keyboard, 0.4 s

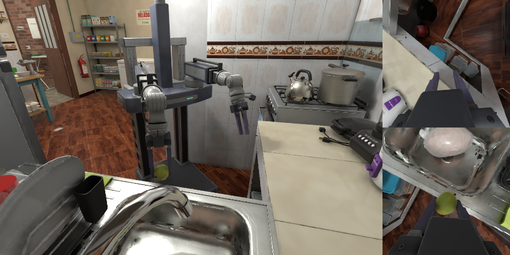R -106 420 542, 5 96 -29, -99 0 -16, 47. L 242 406 822, 18 90 -40, -37 44 82, 35. Camera 474, 0 42 91, 100 1 0

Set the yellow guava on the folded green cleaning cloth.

R> a91 w5 e7 x2
